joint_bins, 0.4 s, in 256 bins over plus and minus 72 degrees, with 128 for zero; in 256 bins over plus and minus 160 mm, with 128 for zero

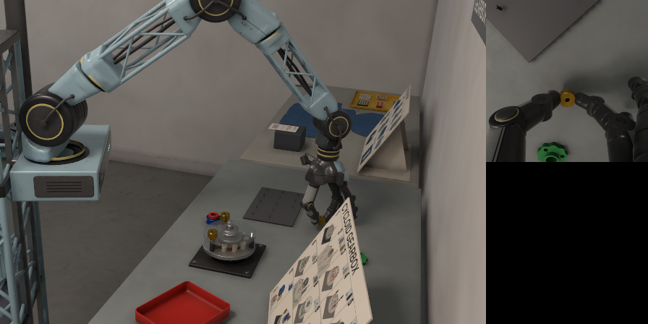R joints 10 46 13 95 -15 40 -15, 770 -10 45, 0 0 -100, 90 43 0, 17, tips 0 -21 176, 30 95 176, 0 20 179, -30 95 176. Torso joints 542. Camera 333 -1448 792, 13 92 -37, 99 -12 5

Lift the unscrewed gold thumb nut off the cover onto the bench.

128 130 128 128 128 126 128 3 128 128 128 128 128 128 128 128 128 128 128 128 128
